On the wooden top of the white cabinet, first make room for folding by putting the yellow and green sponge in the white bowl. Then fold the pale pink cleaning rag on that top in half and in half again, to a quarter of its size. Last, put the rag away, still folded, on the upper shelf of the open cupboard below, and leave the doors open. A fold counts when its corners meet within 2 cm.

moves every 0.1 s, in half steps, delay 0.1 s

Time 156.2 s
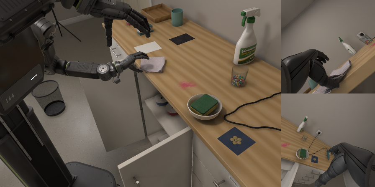C540 R483567383517598501598483508081t513490603i518589604m503590605r489590602l476588586e406543321 L484663497581553526450585483064t513499605i518423605m503422605r489422602l477421590e364646496

L494506487t500488500i500512500m500512500r500512500l500511501
L493506485t500497500i500501500m500501500r500506500l500505500
L494506487t500492500i500503500m500502500r500506500l500504500
L494506489t500498500m500503500r500502500l500501500
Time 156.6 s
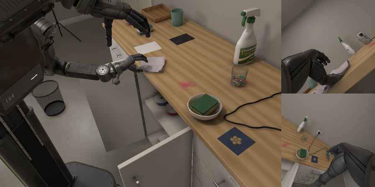C540 R483567383517598501598483508081t513490603i518589604m503590605r489590602l476588586e406543321 L483664495581553526450585483047t513490605i518431605m503430605r489433602l477431592e363646495

L495506493m500503500r500505500l500504500
L493506495r500499500l500499500
L493506497m500501500r500499500l500499500
L493506497
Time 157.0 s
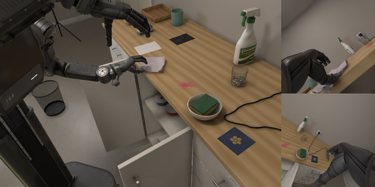C540 R483567383517598501598483508081t513490603i518589604m503590605r489590602l476588586e406543321 L482665494581553526450585483041t513487605i518434605m503433605r489435602l477432592e363646494

hold
hold
L498500498
hold
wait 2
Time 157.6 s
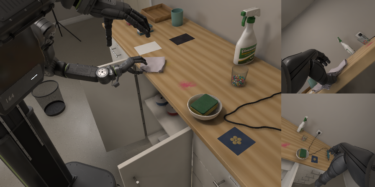C540 R483567383517598501598483508081t513490603i518589604m503590605r489590602l476588586e406543321 L482666494581553526450585483041t513488605i518434605m503434605r489434602l477432592e363646494

L498494500502502500500t500498500i500501500m500501500r500504500l500505500
L500488502t500493499i500503499m500502499r500506500l500506500
L503486506t500495500i500505500m500505500r500505500l500504500
L503486508t500495500m500505500r500505500l500504500
L502492510t500497500i500504500m500504500
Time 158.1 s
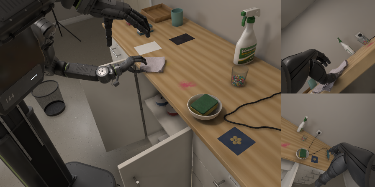C540 R483567383517598501598483508081t513490603i518589604m503590605r489590602l476588586e406543321 L483664494581553526450585485032t513483604i518438605m503437605r489440602l477437592e363646495

L498496511t500496500i500505500m500505500r500505500l500505500
L493502509t500496500m500505500r500503500
L491506506t500496500i500504500m500505500r500505500l500505500
L490508502t500496500i500504500m500505500
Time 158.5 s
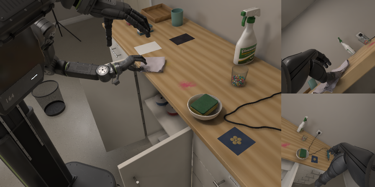C540 R483567383517598501598483508081t513490603i518589604m503590605r489590602l476588586e406543321 L482664496581553526450585485021t513478604i518444605m503444605r489445602l477443592e363646496

L492508499t500496500i500504500m500505500r500505500l500505500
L491506497t500496500i500504500m500505500l500504500
L491506497t500496500i500505500m500505500r500505500l500506500
L491506497t500496500i500505500m500505500
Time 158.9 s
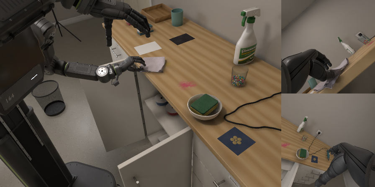C540 R483567383517598501598483508081t513490603i518589604m503590605r489590602l476588586e406543321 L482665496581553526450585485013t513474604i518448605m503449605r489449602l477448592e362645496

L493506497t500496500i500505500m500505500r500506500l500505500
L493506497t499495500i500505500m500505500r500506500l500506500
L493506497t499495500i500505500m500505500r500506500l500506500
Lt500495500i500505500m500505500r500506500l501506500
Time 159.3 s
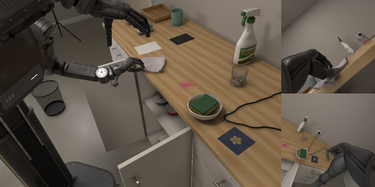C540 R483567383517598501598483508081t513490603i518589604m503590605r489590602l476588586e406543321 L481667495581553526450585485002t513469605i518454606m503456606r489457603l476456592e362645495

Lt500494500i500506500m500506500r500505499l501505500
L496500499t500492499i500506498m500506499
Lt500492499i499503499m501503499
Lt501487496i499506498m501505497
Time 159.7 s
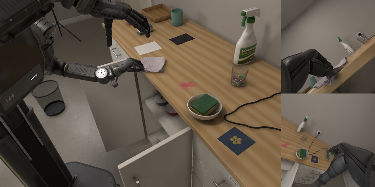C540 R483567383517598501598483508081t513490603i518589604m503590605r489590602l476588586e406543321 L480667495581553526450585484000t512469606i518458605m503458607r489462602l477460592e362645495

Lt501483495i499507498m501506497
Lt501484495
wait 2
L501484506499502504500
L506470513499502506500
L512452522497504509500
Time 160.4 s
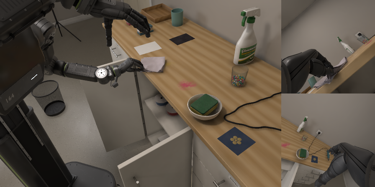C540 R483567383517598501598483508081t513490603i518589604m503590605r489590602l476588586e406543321 L480667495581553526449585484000t513468606i518457606m503458607r489462602l477461592e362645495

L515442528495506509500
L522436535496506511500
L527434538496508513500
L532438541496508513500
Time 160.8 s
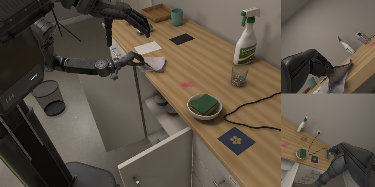C540 R483567383517598502598483508081t513490603i518589604m503590605r489590602l476588586e406543321 L483660499579557522445582484000t513468606i518457606m503458607r489462602l477461592e362642500

L534442541496508513500
L534450541498508513500
L533456539498506511500
L531462535498506511500
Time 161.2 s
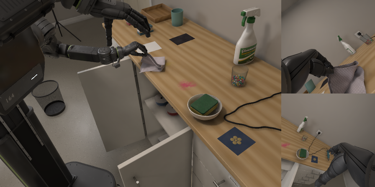C540 R483567383517598501598483508081t513490603i518589604m503590605r489590602l476588586e406543321 L488651506575563518439578485000t513468606i518457606m503458607r489462602l477461592e368632514

L526470530
L509486517
L490504502502502498500
L472520491503500493500
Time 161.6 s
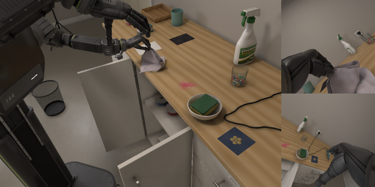C540 R483567383517598501598483508081t513490603i518589604m503590605r489590602l476588586e406543321 L492647511573567515435574486000t513467606i518457606m503458607r489462602l477461592e373624522

L460530483503500491500
L455538477502500489500
L455542473502500489500e443578408
L459546473502500487500e446588386
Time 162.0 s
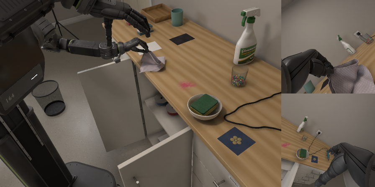C540 R483567383517598501598483508081t513490603i518589604m503590605r489590602l476588586e406543321 L488651509575564516437577487000t513467606i518457606m503458607r489462602l477461592e368629516

L462548470502500487500e454592366
L469548471502500487500e466586362
L472550470502500489500e476564384
L479548473503500491500e487530439
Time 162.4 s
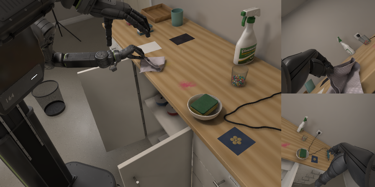C540 R483567383517598501598483508081t513490603i518589604m503590605r489590602l476588586e406543321 L482657505579559517443581488000t513467606i518457606m503458607r489462602l477461592e360642498

L481546475501502494500e494502489
L486540478501502494500e498490514
L487534482501502494500e499490518
L490522488
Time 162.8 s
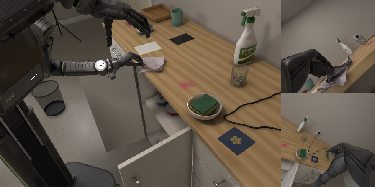C540 R483567383517598501598483508081t513490603i518589604m503590605r489590602l476588586e406543321 L480664502582555517446583488000t513467606i518457606m503458607r489462602l477461592e358646491

L494512491
hold
hold
hold
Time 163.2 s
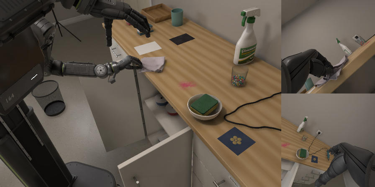C540 R483567383517598501598483508081t513490603i518589604m503590605r489590602l476588586e406543321 L479667500583554517448584489000t513467606i518457606m503458607r489462602l477461592e358645493

hold
L497502496
L495504495502500498500
Lt500490496i499505498m501503498r500497501l499497500
Lt500497498i499499499m500497498r500493501l500495500
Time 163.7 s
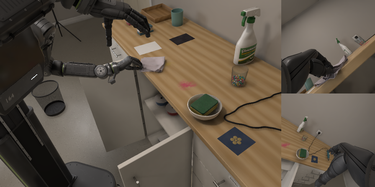C540 R483567383517598501598483508081t513490603i518589604m503590605r489590602l476588586e406543321 L479668500583553517448585489000t513467606i518457606m503458607r489462602l477461592e358645493

Lt499502499i500495500m500493499r500490501l499491500
Lt499503499i500495500m500493499r500492500l500493500
Lt499504499i500495499
Lt500502500i500498500l500496500
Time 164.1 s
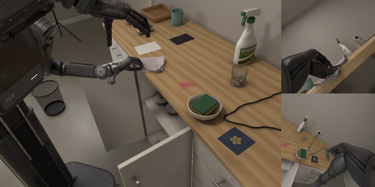C540 R483567383517598501598483508081t513490603i518589604m503590605r489590602l476588586e406543321 L479668499583553518448585490004t513469605i518452606m503452605r489452602l477452592e358645493

Lm501500500
Lt500503500i500497500m500498500r500497500l500495500
L500498498
L500496498t500502500i500498500
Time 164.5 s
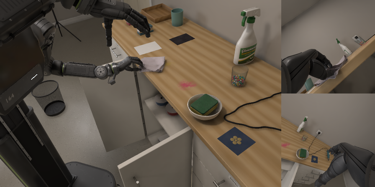C540 R483567383517598501598483508081t513490603i518589604m503590605r489590602l476588586e406543321 L479668499583553518448585490010t512472604i518449605m503449605r489449602l477447592e358645493

L502494500t500504500i500496500m500496500r500496500l500496500
L502490500i500497500m500497500l500497500
L502490500t500505500i500495500m500495500r500495500l500496500
L502490500
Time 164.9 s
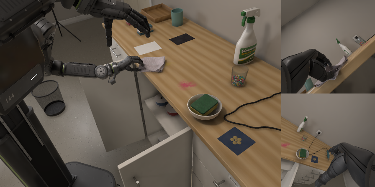C540 R483567383517598501598483508081t513490603i518589604m503590605r489590602l476588586e406543321 L479667499583553517448585490016t512475604i518446605m503446605r489446602l477444592e359645493

hold
hold
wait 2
L489498498t500505500i500495500m500495500r500495500l500494500
L481496493498500500500t500503500i500498500m500497500r500497500l500497500
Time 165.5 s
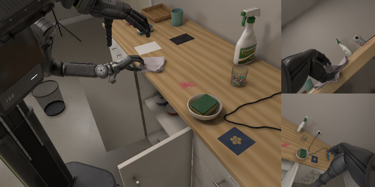C540 R483567383517598501598483508081t513490603i518589604m503590605r489590602l476588586e406543321 L480667499583553518448585490022t512478604i518443605m503443605r489443602l477442592e359645492

L470498489t500508500i500493500m500493500r500493500l500492500
L463500484t500502500i500499500m500498500r500498500l500498500
L458504481t501507500i500494500m500494500r500494500l500494500
L460510479t501508500i500492500m500492500r500492500l501493500
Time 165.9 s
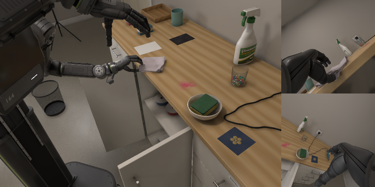C540 R483567383517598501598483508081t513490603i518589604m503590605r489590602l476588586e406543321 L476667498583553517448585489034t512484604i518438605m503437605r489437602l476435592e355644492

L464516478
L472520479t500505500l500496499
L481518485
Ll500499500
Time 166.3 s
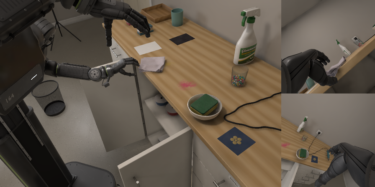C540 R483567383517598501598483508081t513490603i518589604m503590605r489590602l476588586e406543321 L471669495583553517448585489049t513492605i518430605m503430605r489429602l477428592e352642491

hold
hold
hold
hold
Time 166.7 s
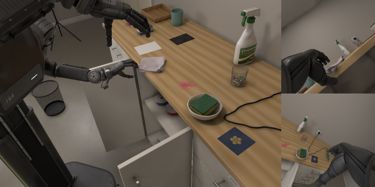C540 R483567383517598501598483508081t513490603i518589604m503590605r489590602l476588586e406543321 L470670494583553517448585489050t513492605i518430605m503429605r489429602l477427592e352642491

L511498506
L522500512
L536500518
L540500521
L542498521
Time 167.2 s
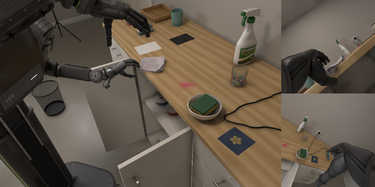C540 R483567383517598501598483508081t513490603i518589604m503590605r489590602l476588586e406543321 L473670496583553517448585489050t513492605i518430605m503429605r489429602l477427592e355644492

L538498522502500500500
L536496518
L531496517t500497500i500502500m500502500r500502500l500502500
L522490510t500495500m500501500l500503500
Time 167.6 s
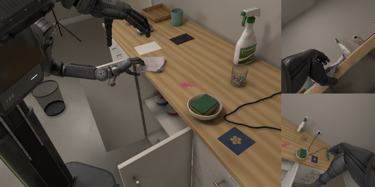C540 R483567383517598501598483508081t513490603i518589604m503590605r489590602l476588586e406543321 L480670499583553517448585489050t513492605i518430605m503429605r489429602l477427592e361646494

L511486506500500500500t500498500i500502500m500502500l500501500
L502482502t500499500r500506500l500505500
L496482501t500494500i500504500m500503500r500506500l500506500
L494482501t500496500i500505500m500505500r500504500l500503500
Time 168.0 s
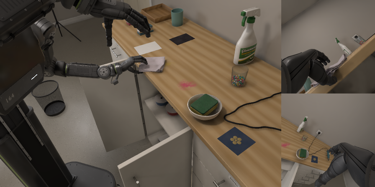C540 R483567383517598501598483508081t513490603i518589604m503590605r489590602l476588586e406543321 L482669500583553517448585490045t513489605i518432605m503431605r489434603l477432592e361646493

L494482499t500496500i500505500m500505500r500505500l500503500
L494484499t500496500i500505500m500505500l500503500
L494486499t500499500i500501500m500501500r500505500l500504500
Lt500494499i500503499m500502499r500504500l500505500e496496503
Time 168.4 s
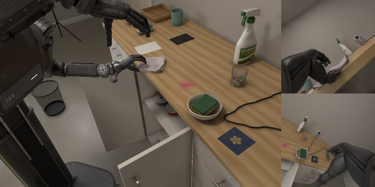C540 R483567383517598501598483508081t513490603i518589604m503590605r489590602l476588586e406543321 L482667500583553517448585489035t513484605i518437605m503437605r489439603l477436592e360647492

L496492499t500499500i500502500m500503500r500500499l500500499
Lt500497500m500501500r500502500l500503500
Lt500494499i500503500m500502500r500502500l500503500
L498496500t500497500i500503500m500504500r500501500l500502500
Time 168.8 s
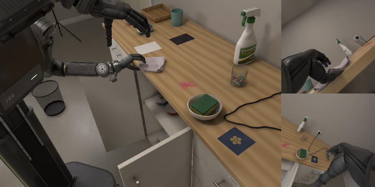C540 R483567383517598501598483508081t513490603i518589604m503590605r489590602l476588586e406543321 L481666500583553517448585489029t513481604i518440605m503439605r489441602l477439592e360646492

Lt500497500i500502500m500502500r500503500l500503500
Lt500501500m500501500r500499500l500499500
Lt500498500i500501500m500501500r500503500l500503500
L496500499t500494499i500503500m500502500r500503500l500503500
L496502499t500497500i500504500m500505500r500504500l500504500
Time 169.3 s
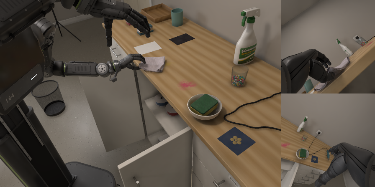C540 R483567383517598501598483508081t513490603i518589604m503590605r489590602l476588586e406543321 L481665501583553517448585489022t513477604i518443605m503442605r489444602l477443592e360646492

L494504499t500497500i500504500m500505500
L494504499t500498501i500504500m500505500r500504500l500504500
L494504499i500504500m500505500
L493504497t500497500i500505500m500505500r500506500l500505500
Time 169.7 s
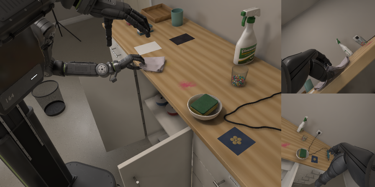C540 R483567383517598501598483508081t513490603i518589604m503590605r489590602l476588586e406543321 L481666501583553517448585489014t513473604i518447605m503447605r489448602l477446592e360646493

L493506497t499495500i500505500m500505500r500506500l500506500
L493506497i500505500m500505500r500506500l500506500
L493506497t500496500i500505500m500505500r500506500l500506500
L492506499t500495500i500505500m500505500r500506500l500506500
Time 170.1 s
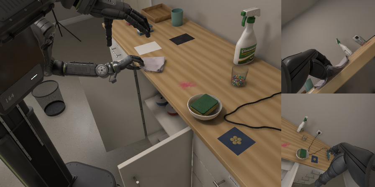C540 R483567383517598501598483508081t513490603i518589604m503590605r489590602l476588586e406543321 L480667500583553517448585489004t512469605i518453605m503453605r489455602l476453592e359645493

L494504499t500494499i500506499m500506499r500506500l501505500
Lt500492499i500507498m500507499
Lt500495499i500505499m500504499
Lt501489497i499506498m501504498
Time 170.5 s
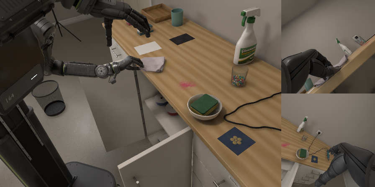C540 R483567383517598501598483508081t513490603i518589604m503590605r489590602l476588586e406543321 L480668500583553517448585489001t512470606i519456606m503456607r489462603l477459592e359645494

Lt501483495i498508497m501506497
Li498509497
hold
Lt502483494
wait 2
Le498508486
Le495520460
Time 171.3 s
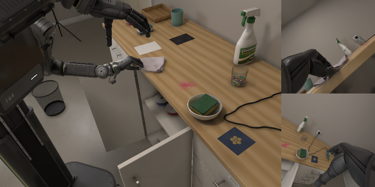C540 R483567383517598501598483508081t513490603i518589604m503590605r489590602l476588586e406543321 L480668500583553517448585489001t512469606i517456606m503456607r489462603l477460592e359645494

Le496530440
L498498498e498532431
Le501528435
Le502524443
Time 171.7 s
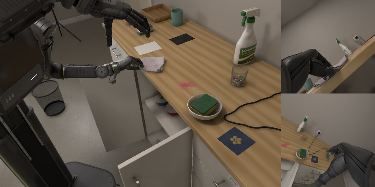C540 R483567383517598501598483508081t513490603i518589604m503590605r489590602l476588586e406543321 L480668500583553517448585490001t512469606i517456606m503456607r489462603l477460592e359648487

Le504520451
L500492500
L505476503498500502500
L509458505499500506500
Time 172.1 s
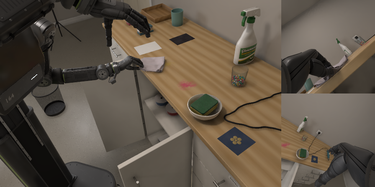C540 R483567383517598501598483508081t513490603i518589604m503590605r489590602l476588586e406543321 L480667500583553517448585489001t512469606i517456606m503456607r489462603l477460592e359652479

L516442509497500509500
L524430512498500511500
L533424517498500511500e541516501
L542420521498500511500i500509497e555518511
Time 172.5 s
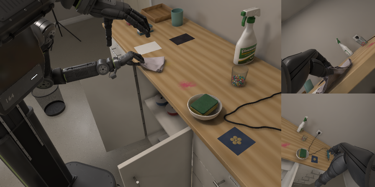C540 R483567383517598501598483508081t513490603i518589604m503590605r489590602l476588586e406543321 L483660502581557516444582488001t512469606i517456606m503456607r489462603l477460592e362654477

L549418524498498511500e569518521
L553418527498498511500e579516525
L556418529498498511500e589512531
L560420530498500511500m501507497e594506538
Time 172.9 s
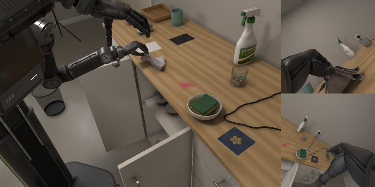C540 R483567383517598501598483508081t513490603i518589604m503590605r489590602l476588586e406543321 L490648505577562515440579487000t513469606i518456606m503456607r489462603l477460592e373656481

L562422530500500510500e597500544
L564426531499500508500
L567428533499500508500
L562430532499498508500
